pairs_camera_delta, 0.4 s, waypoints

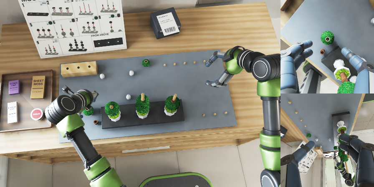R 258 -75 914, -49 30 82, 3 94 -33, 56, tips 0 -37 146, 12 36 147, -12 36 147. L -220 55 1007, -9 24 97, 66 -71 24, 65, tips 0 42 145, 12 -41 147, -12 -41 146. Camera 1082, -1 -33 -94

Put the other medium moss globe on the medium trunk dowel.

R: position x=+0 y=+0 z=+0 grip=+1 thumb thumb_x=+0 thumb_y=+0 thumb_z=+0 index index_x=+0 index_y=+0 index_z=+0 middle middle_x=+0 middle_y=+0 middle_z=+0 | L: position x=-8 y=+3 z=+40 rotation rx=-5.1 ry=+4.3 rz=-4.8 grip=+1 thumb thumb_x=+0 thumb_y=+0 thumb_z=+0 index index_x=+0 index_y=+0 index_z=+0 middle middle_x=+0 middle_y=+0 middle_z=+0
